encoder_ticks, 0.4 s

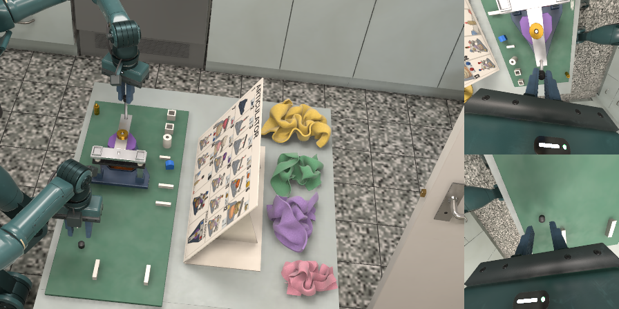R joints 82 56 -84 120 -95 92 -28, 391 -219 73, 0 0 -100, 100 1 0, 32. L joints 103 35 -88 99 -77 98 -44, 448 127 198, 0 0 -100, -94 34 0, 13. Torso joints 384. Base. Camera 672 -1226 1543, 4 66 -75, 99 6 10
2979,2691,1091,3409,972,3089,1732,32,3223,2445,1049,3179,1167,3160,1544,13,384,0,0,2048

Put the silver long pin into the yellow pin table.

2979,2691,1091,3409,972,3089,1732,32,3185,2452,1030,3200,1130,3124,1550,0,384,0,0,2048
